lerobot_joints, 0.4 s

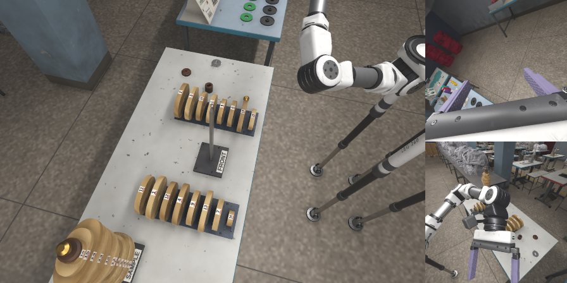R joints -34 102 61 114 26 64 71, 475 -312 555, -54 -68 -49, -56 73 -40, 110. Torso joints 673. Base. Camera 706 735 1057, 12 -47 -88, -97 -25 1
{"j1.pos": -34.3, "j2.pos": 102.3, "j3.pos": 61.2, "j4.pos": 113.6, "j5.pos": 25.8, "j6.pos": 63.8, "j7.pos": 71.2, "grip.pos": 100, "t1.pos": 673.1, "forward.pos": 0.0, "left.pos": 0.0, "turn_left.pos": 0.0}

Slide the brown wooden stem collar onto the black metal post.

{"j1.pos": -38.6, "j2.pos": 93.8, "j3.pos": 71.9, "j4.pos": 113.9, "j5.pos": 16.1, "j6.pos": 33.9, "j7.pos": 71.8, "grip.pos": 100, "t1.pos": 672.9, "forward.pos": 0.0, "left.pos": 0.1, "turn_left.pos": 0.0}
